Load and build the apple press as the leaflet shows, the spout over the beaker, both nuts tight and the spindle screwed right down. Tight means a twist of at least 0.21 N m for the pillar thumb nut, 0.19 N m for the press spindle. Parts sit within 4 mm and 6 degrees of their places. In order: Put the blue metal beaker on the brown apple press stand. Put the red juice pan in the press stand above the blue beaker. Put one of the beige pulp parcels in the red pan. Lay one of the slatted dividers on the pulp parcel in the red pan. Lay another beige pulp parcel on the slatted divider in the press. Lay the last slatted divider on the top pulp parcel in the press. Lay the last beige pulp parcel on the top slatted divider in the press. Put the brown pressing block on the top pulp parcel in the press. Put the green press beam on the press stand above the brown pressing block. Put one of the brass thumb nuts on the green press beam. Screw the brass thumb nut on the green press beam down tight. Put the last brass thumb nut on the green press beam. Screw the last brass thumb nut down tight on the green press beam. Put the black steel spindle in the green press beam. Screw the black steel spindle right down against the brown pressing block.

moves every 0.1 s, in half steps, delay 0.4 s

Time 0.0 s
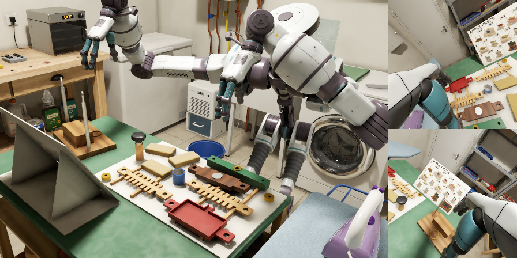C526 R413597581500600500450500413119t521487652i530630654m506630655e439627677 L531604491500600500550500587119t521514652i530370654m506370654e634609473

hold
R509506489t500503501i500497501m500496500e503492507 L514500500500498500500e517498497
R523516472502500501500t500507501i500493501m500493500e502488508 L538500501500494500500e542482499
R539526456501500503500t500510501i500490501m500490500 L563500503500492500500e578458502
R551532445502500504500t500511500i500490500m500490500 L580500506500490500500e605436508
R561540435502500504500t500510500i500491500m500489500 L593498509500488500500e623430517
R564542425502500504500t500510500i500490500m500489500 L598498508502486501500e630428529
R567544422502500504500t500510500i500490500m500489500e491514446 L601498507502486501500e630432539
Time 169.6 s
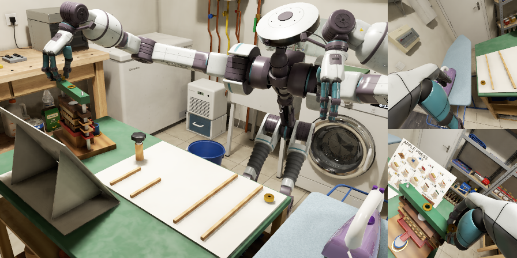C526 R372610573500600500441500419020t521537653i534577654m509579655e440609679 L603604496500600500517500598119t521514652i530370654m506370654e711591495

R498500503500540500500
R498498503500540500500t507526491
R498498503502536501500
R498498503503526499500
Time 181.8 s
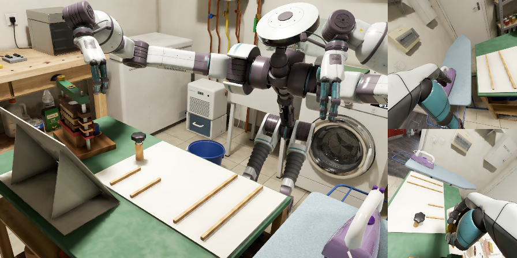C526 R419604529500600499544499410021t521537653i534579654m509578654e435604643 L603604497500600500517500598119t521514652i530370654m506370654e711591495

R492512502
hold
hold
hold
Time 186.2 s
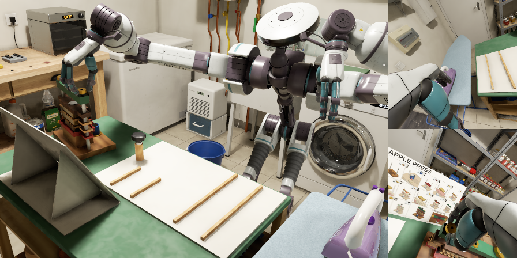C526 R404609536499600502422501437027t522535653i534583655m509581655e436603655 L603604497500600500517500598119t521514652i530370654m506370654e711592495

R498500499499402497500t500505500i500495500m500495500
R498502496499406497500i500492500m500495500e500494425
R498502496499436497500t500504500i500496500m500498500
Rt500503500i500501500m500501500
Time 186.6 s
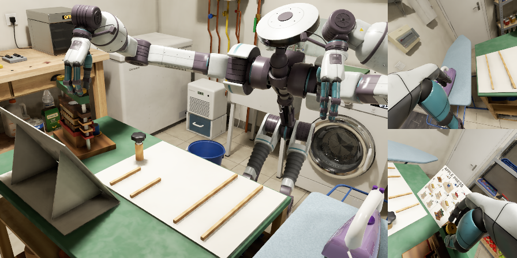C526 R404609536499600501483501401036t522531653i533587654m509586655e436606656 L603604497500600500517500598119t521514652i530370654m506370654e711592495

R502498501501528498500t499500500i500499500m500499500
R503498502500572500500t500504499i499496499m500496499
R502498504500592500500t501508498i499494499m500494498
R503498502499594502500t501509497i499494498e505494564
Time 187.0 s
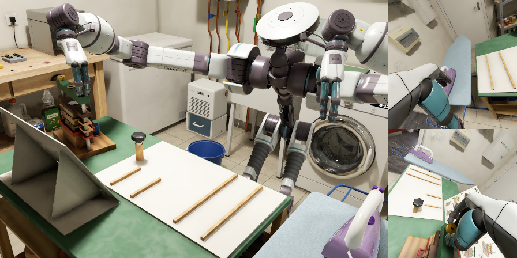C526 R403609535500600500546500411026t522536653i534581655m509582655e435605643 L603605496500600500517500598119t521514652i530370654m506370654e711591495

R503500499499594502500t501509498i499493499m500494498
R503500499497594501500
R500498500499594502500t502509498i499494499
R502500501501596503500
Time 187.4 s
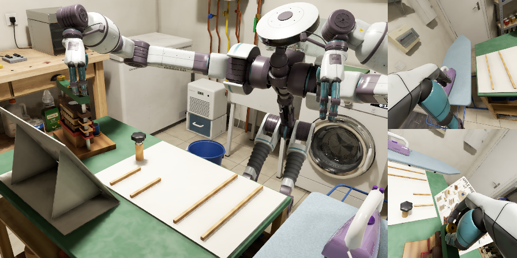C526 R404609536500600501504501400023t521537653i534581655m509581654e435606653 L603604497500600500517500598119t521514652i530370654m506370654e711591495

R503500499501598503500e499478461
R501500498501604503500
R500500500502608501500e503470420
R500500500502580501500t500504499i499497499m500498499
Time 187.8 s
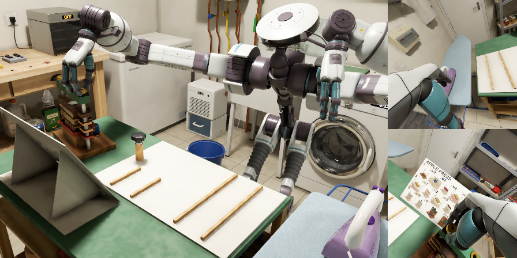C526 R404609535501600500439501421022t521538653i534580655m509580654e436605658 L603604497500600500517500598119t521514652i530370654m506370654e711592495

Rt499500500i500501500m500501500
R499500502503478502500
R498500503502428501500t501500500i500501500m500501500e498514561
R498500503500400500500t501499500i500501500m500501500
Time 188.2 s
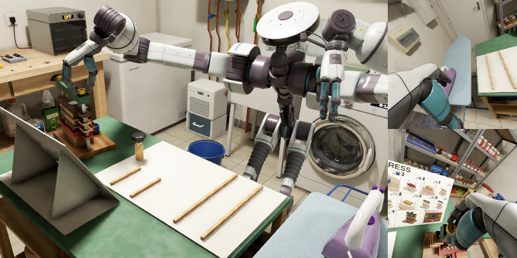C526 R404609535501600499401501485022t522538653i534580655m509580654e436600646 L603604497500600500517500598119t521514652i530370654m506370654e711591495

R498500503500394500500t500499500i500502500m500502500
R499502502498398499500t500495500i500505500m500505500
R498500499497402498500i500505499m500504500e501518534
R497500501497404498500t500496500i500503500
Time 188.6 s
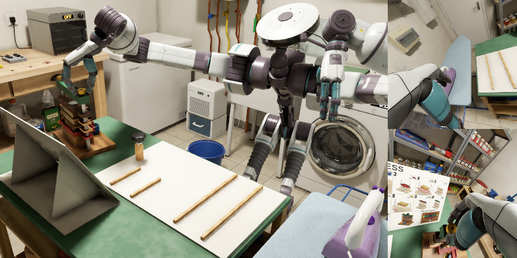C526 R404609535500600501403500475025t522536653i534582655m509581654e436600648 L603604496500600500517500598119t521514652i530370654m506370654e711591495

R497498501497406498500i499500500
R497500501499406497500t500502500m500499500e498504467
R498500499499404497500t500505500i500495500m500495500
R498500499499402497500i500493500e500494428
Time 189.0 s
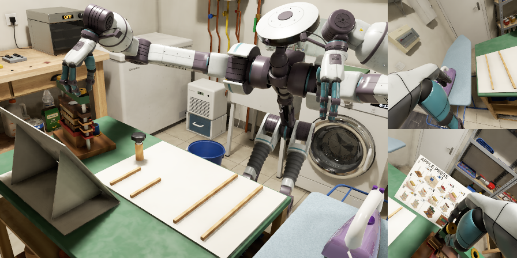C526 R404609535499600502447501415034t522532653i534586655m509585654e436605658 L603604497500600500517500598119t521514652i530370654m506370654e711591495

R499500497499428497500t500504500m500495500
R498498499501466498500t500503500i500499500m500501500
R501498503501518498500t499500500
R502500504500566500500t500502499i500497499m500498499
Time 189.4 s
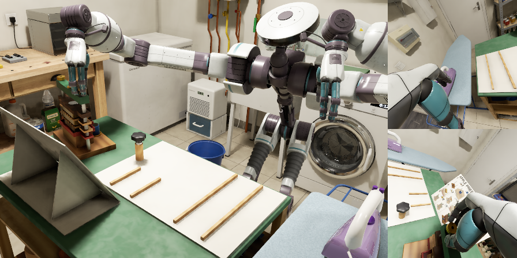C526 R404609536499600500524501403030t522534653i534584655m509583654e435605648 L603604497500600500517500598119t521514652i530370654m506370654e711592495

R502500501500590500500t501506499i499494499m500495499e504500577
R503500499500594500500t501509497i499492498m500493498
R503500499499594502500t501509497
R500500500499594502500t501509497i499493498m499494498
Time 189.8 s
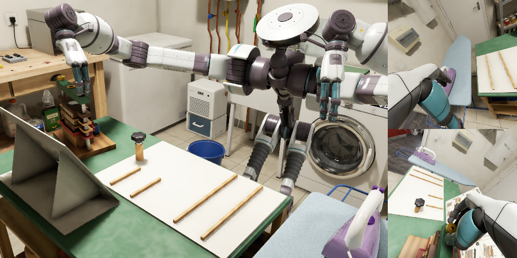C526 R403609535500600500540500408026t521536653i534582655m509583655e435605645 L603604496500600500517500598119t521514652i530370654m506370654e711592495

R501500503497594501500
R502500501499594502500
R500500500501598503500
R498500499501602503500
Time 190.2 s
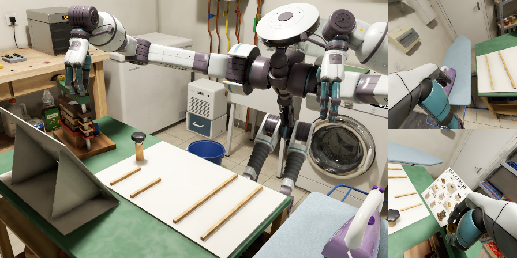C526 R404609535500600501473502404022t521538652i534580654m509581654e436605657 L603604497500600500517500598119t521514652i530370654m506370654e711592495

R499498497502608501500e502472422
R499498497503588502500t500505499i499497499m500498499
R500498500505542503500t500501500i500501500m500501500
R500498500503508502500t501500500
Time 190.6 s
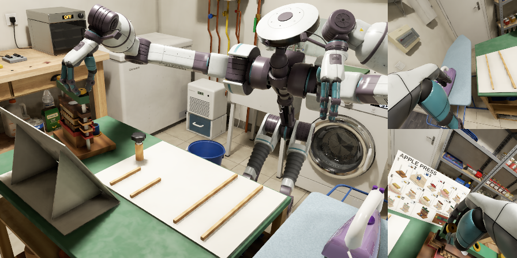C526 R404609535501600499412501453021t522538652i534580655m508579654e436603651 L603604497500600500517500598119t521514652i530370654m506370654e711592495

R499498502i500502500m500501500
Rt500500499m500501500
Ri500502500m500502500
Rt500498499i500503500m500504500
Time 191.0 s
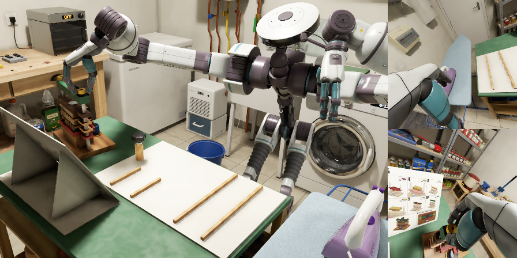C526 R404609535500600499400500501023t521536652i534580654m508580654e436599642 L603605496500600500517500598119t521514652i530370654m506370654e711591495

Rt500498500i500503500
R500500500500494500500t500498500
R500500500500458500500t500498501i500502500m500502500
R499500502501418498500t500498501e498516568
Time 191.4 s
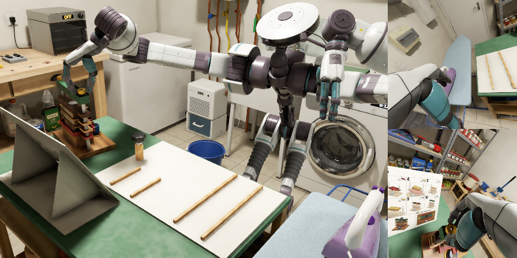C526 R404609535500600500400500500026t521535652i534582654m508581654e436599641 L603604497500600500517500598119t521514652i530370654m506370654e711591495

R498500506498400499500t500498501
R499498504497396498500
R499500502497398498500
R498500499497402498500t500499500e502514530
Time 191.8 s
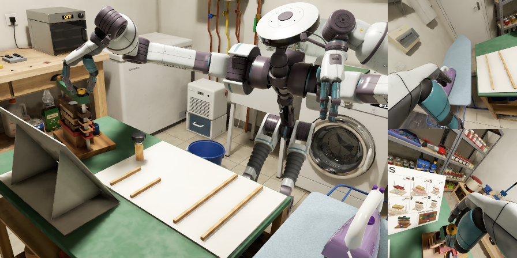C526 R404609535500600501401500487032t521532652i534585654m508585654e436600644 L603605496500600500517500598119t521514652i530370654m506370654e711591495

R496500499497406498500
R497498501497406498500
R497500501498404499500t500502500i500498500m501499500
R496500499499404497500t500506500i500495500m501495500e498496438
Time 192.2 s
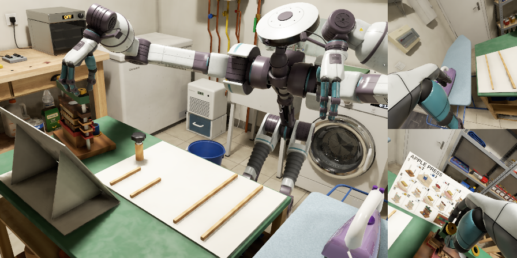C526 R404609535500600502437501422035t521530653i534586654m508586654e436605656 L603604497500600500517500598119t521514652i530370654m506370654e711591495

R498502496499408497500t500509500i500495500m500492500
R499500497499438497500t500504500i500495500m500496500
R500502500501480498500t500503500i500501500m500501500
R501498503503534499500t501503499i499499500m500501500
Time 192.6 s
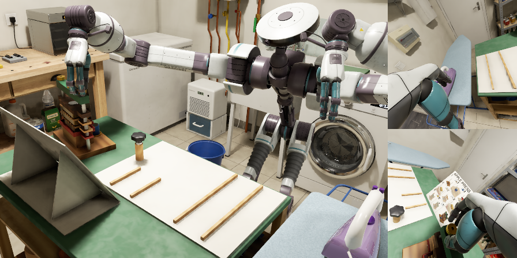C526 R404609536499600501503501400035t521530653i534586654m509586654e435607653 L603604497500600500517500598119t521514652i530370654m506370654e711591495

R503498502502576501500t501507498i499497499m500497499e502498569
R503498502500592500500t501508498i499495499m500495499
R503498502497594501500t501509498i499494499
R501500498497594501500t501509498i499494498m500494498
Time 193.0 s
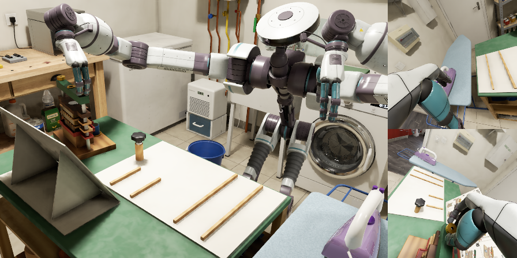C526 R403609535500600500546500411025t521535653i534581655m509581654e435606643 L603605496500600500517500598119t521514652i530370654m506370654e711591495

R501500498499594502500
R501500498499594502500t502511497i499494498m499494498e502488501
R501500498499596502500
R501498498501600503500e500476457
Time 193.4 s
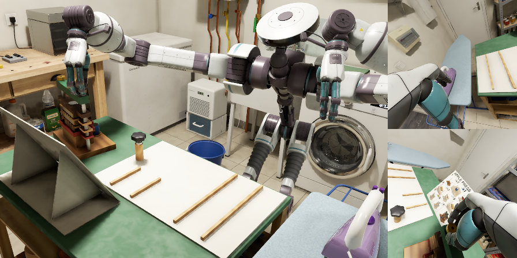C526 R404609535500600501477501403022t521538653i533580655m509580654e436606657 L603604497500600500517500598119t521514652i530370654m506370654e711591495

R499500497501604503500
R501500496502608501500t501510498e503468416
R501500498503576502500t501505499i500498499m500498499
Rt501500500i500501500m500501500
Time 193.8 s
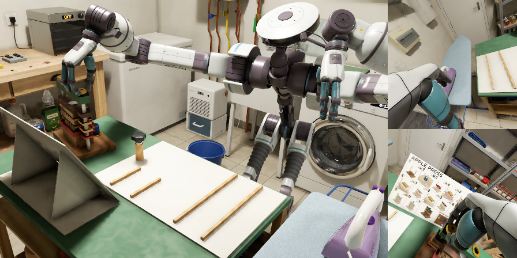C526 R404609535501600500419501442022t521538652i533580654m508579654e436603653 L603604497500600500517500598119t521514652i530370654m506370654e711591495

R499500502502472501500t501500500
R499500502502422501500t501499500i500501500m500501500
R498500503500398500500i500501500e498526575
R499500502498396499500t499498500i500502500m500502500
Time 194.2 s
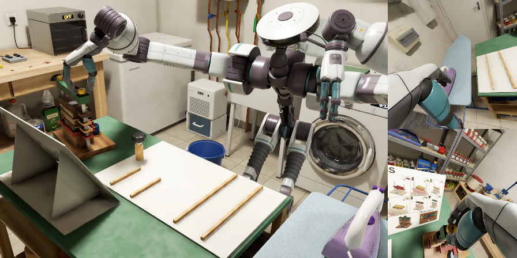C526 R404609535501600499400501498022t520537653i533580654m508579654e436599643 L603604496500600500517500598119t521514652i530370654m506370654e711591495

R499498502497398498500t499496500i500504500m500504500
R497500501497402498500t500497500i500503500m500503500e501518534
R496500502497404498500i500501500m500502500
R496500502497406498500t500499500m500501500
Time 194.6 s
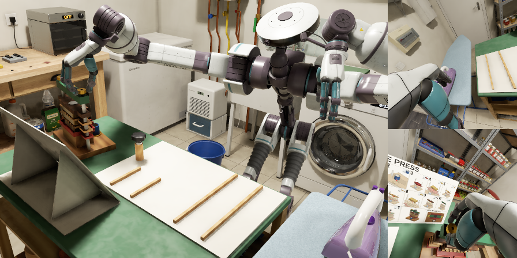C526 R404609535500600502411501455026t521535653i534582654m508581654e436602651 L603604497500600500517500598119t521514652i530370654m506370654e711591495

R497502501498406499500t500502500m501499500e497504464
R497500498499404497500t500504500i500497500m501496500
R497498498499404497500i500493500
R499500497499432497500t500503500i500497500m500496500e500492435
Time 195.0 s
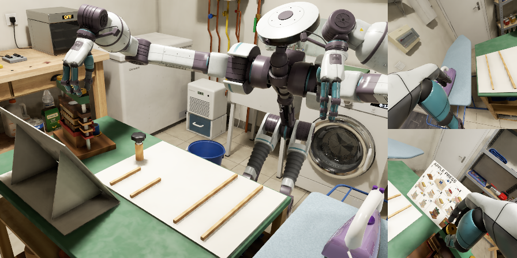C526 R404609535499600501465501406032t521532653i534585654m508585654e436605658 L603604497500600500517500598119t521514652i530370654m506370654e712591495

R501502498501470498500t500503500i500502500m500501500
R501500503503522499500i500501500m500499500
R503498502501568498500t501507498i499497499m500497499
R503498502500592500500t501508498i499495499e502500573
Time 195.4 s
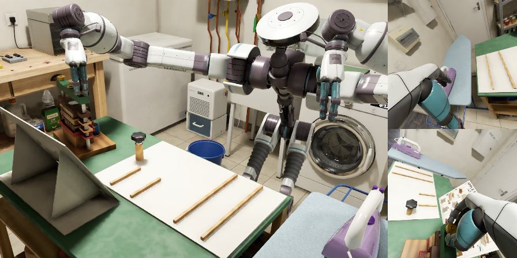C526 R403609535499600500534500406026t521535653i534582654m509582654e435606647 L603604497500600500517500598119t521514652i530370654m506370654e711591495

R503498502499596502500t502508497i499495499m500496498
R503500499499594502500t501508498i500495499m499495498
R503500499497592501500t502509498e504492527
R503498499499594502500i499495499
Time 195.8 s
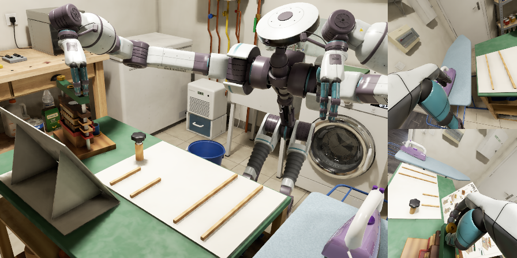C526 R403609536500600501515501401024t521537653i533582654m509581654e435606653 L603604497500600500517500598119t521514652i530370654m506370654e711591495

R503500499499596502500t502510498i499495499m500495499
R502500497501598503500i499494499e499480461
R501500496501604503500
R501500496501610503500e502470417
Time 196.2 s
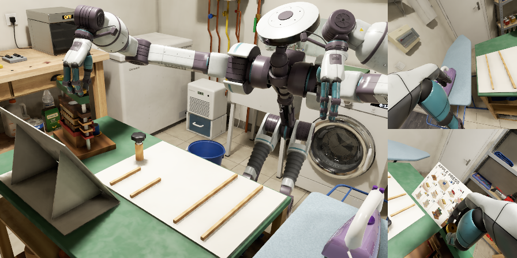C526 R404609536501600501456501410022t520538652i534581654m509580654e436605658 L603604497500600500517500598119t521514652i530370654m506370654e711591495

R499500497503586502500t501505499i499497499m500498499
Rt500501500i500501500m500501500
R498500499503482502500t501500500
R499500502502430501500t501500500i500502500m500501500
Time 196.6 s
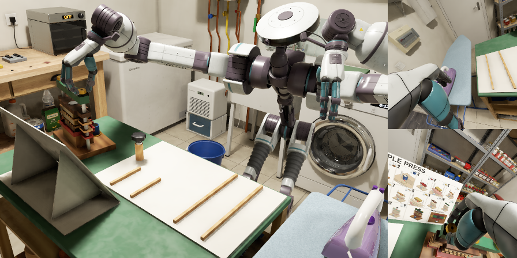C526 R404609535501600499407501464022t521538653i534580654m509579654e436601651 L603604497500600500517500598119t521514652i530370654m506370654e711591495

R498500503500402500500t501500500i500502500m500501500e498522578
R498500503498396499500t500499500i500502500m500501500
R498500503497398498500t500497499i500504500m500504500
R497502501497402498500i500502500e502516537
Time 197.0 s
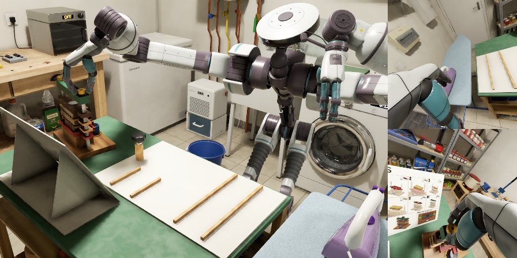C526 R404609535500600500400500493024t520536653i534581654m509581654e436599643 L603605496500600500517500598119t521514652i530370654m506370654e711591495

R497502501497404498500t500497500
R497498501497404498500t500497501i500501500
R498500499497406498500t500499501i500499500m500499500
R497500498499404497500t500504500i500496500m500496500
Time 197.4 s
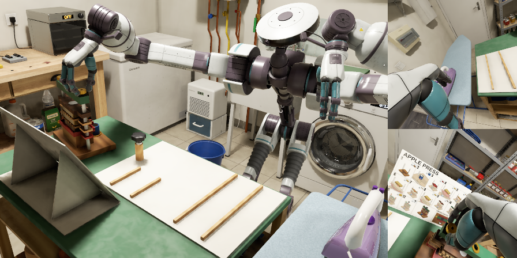C526 R404609535500600502431501427028t521535653i534584654m509583654e436604656 L603604497500600500517500598119t521514652i530370654m506370654e711592495

R497500498501402498500t500505500m500495500e498492424
R499500497499426497500t500505500i500496500m500495500
R501500498499462497500t500504500i500501500m500495500
Rt500501500i500499500m500499500
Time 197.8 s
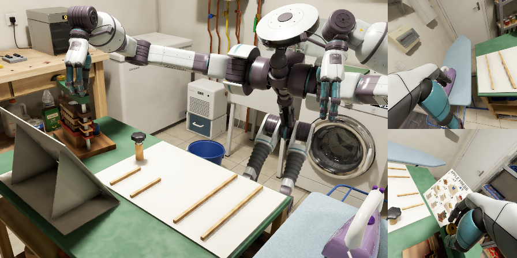C526 R404609536499600500504500400033t521531653i534585654m509585654e435606652 L603604497500600500517500598119t521514652i530370654m506370654e711592495

Rt501506498i499497499m500498499
R500500500t501510497i499494499m500496498
Rt501507498i499497499m500496498
Rt500507498i500496499m500496498
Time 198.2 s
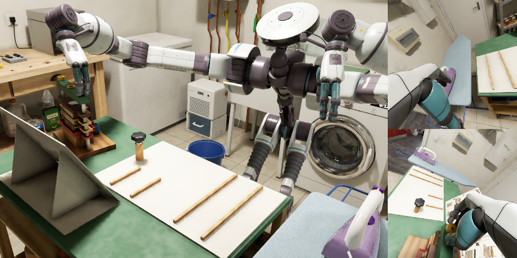C526 R403609535500600499546500411025t521535653i534581655m509579655e435605644 L603605496500600500517500598119t521514652i530370654m506370654e711591495

R500498500500524500500
R502498501502564501500m500496499
R502498501500588500500t501509498e502502573
R502498501497594501500t501510498i499496499m500496499
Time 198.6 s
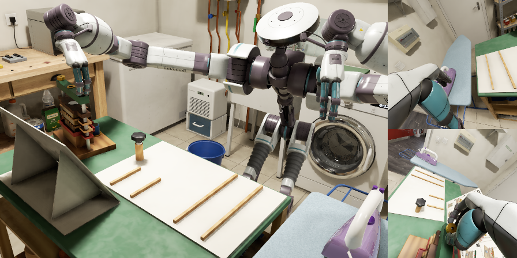C526 R403609535500600500547500412023t522537653i533580654m509579654e435605643 L603604497500600500517500598119t521514652i530370654m506370654e711591495

R502498501497592501500t501511497m500495498
R503498499499592502500t501511497i499495499m500494498e504492527
R501498498499592502500
R501496498499594502500
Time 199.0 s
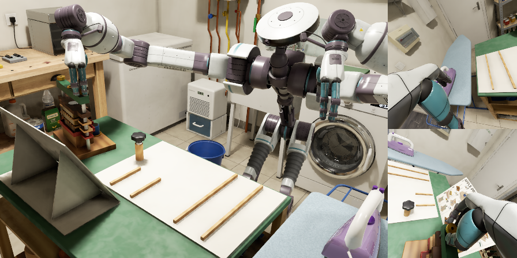C526 R404609535500600501501501400022t521537653i534580654m509579654e436605655 L603604497500600500517500598119t521514652i530370654m506370654e712591495

R501498498501598503500
R502498497502602501500
R502498497502608501500
R501498496503592502500t501507499i499497500m500497499e504472418
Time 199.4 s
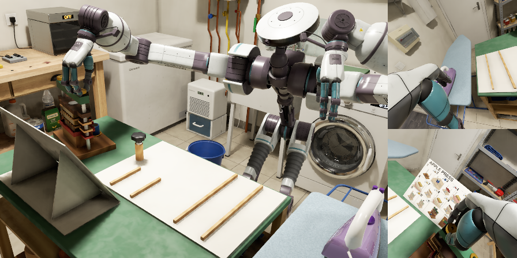C526 R404609535501600500436501423022t521537653i534580654m509579654e436604657 L603604497500600500517500598119t521514652i530370654m506370654e711591495

R501498496503548502500t500501500i500499500m500499500
R501498498503494502500t501500500i500501500m500501500
R500500500502440501500t502500500i500502500
R499500502502406501500t501500500m500501500e498518571
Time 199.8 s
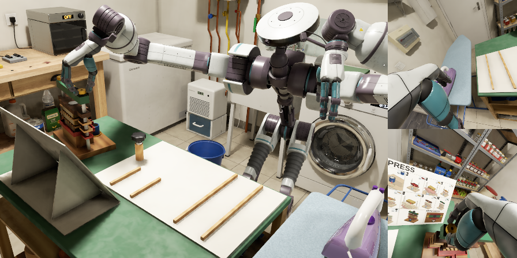C526 R404609535501600499402501480022t521537653i534579654m509578654e436601647 L603604497500600500517500598119t521514652i530370654m506370654e711591495

R499500504500396500500t500499500i500502500
R498498503498396499500t500496500i500504500m500504500
R496500502498400496500t500496499m500505499
R497502501498404496500i500503500e501510520
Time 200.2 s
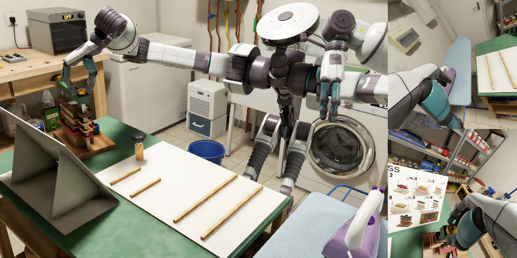C526 R404609535500600500404500472025t521535653i534580654m509580654e436601650 L603604496500600500517500598119t521514652i530370654m506370654e711592495

R497502501498406499500t500499500
R497498501498406499500i499500500m500501501
R497502501499404497500t501503501i500496500m500497501
R498502499501402496500t501507500i500495500m500493500
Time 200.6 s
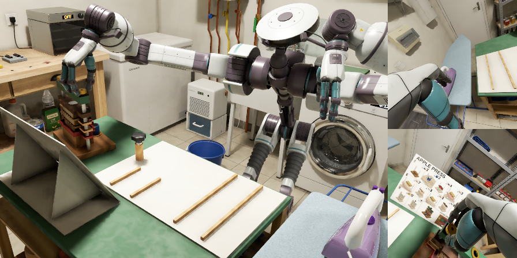C526 R404609535500600501450501413033t521531653i534584655m509584654e436605658 L603604497500600500517500598119t521514652i530370654m506370654e711592495

R499502497499418497500t501505500i500495500m500495500e498492427
R499500497499454497500t500504500i500501500m500495500
R499498502501500498500t500501500i500499500m501500500
R501500503503552499500t500506499i500497499m500498499
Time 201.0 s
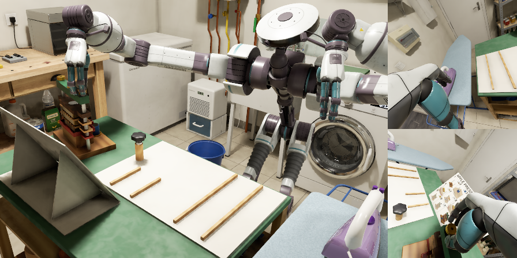C526 R404609535499600501510501400033t521531653i533584655m509585655e435606652 L603604497500600500517500598119t521514652i530370654m506370654e711592495

R502498501500584500500t501508498i499495499m500497498
R503498502498594499500t501509498i499495499e504498573
R502498501497594501500t502510497i499495498m500496498
R503498499499594502500t502510497i499494498
